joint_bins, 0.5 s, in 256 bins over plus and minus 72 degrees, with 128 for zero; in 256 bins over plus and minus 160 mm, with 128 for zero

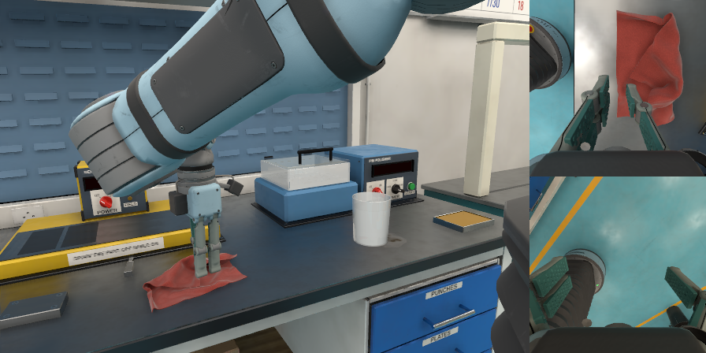R joints 68 21 46 9 -115 -16, 521 -387 200, 0 0 -100, 0 -100 0, 120. L joints 7 64 75 63 -90 132, 312 557 65, 0 0 -100, 56 83 1, 23. Torso joints 363. Camera -171 233 339, 90 37 -21, 37 -93 -4

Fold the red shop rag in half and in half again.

128 128 128 128 128 128 255 123 131 129 130 133 129 49 128
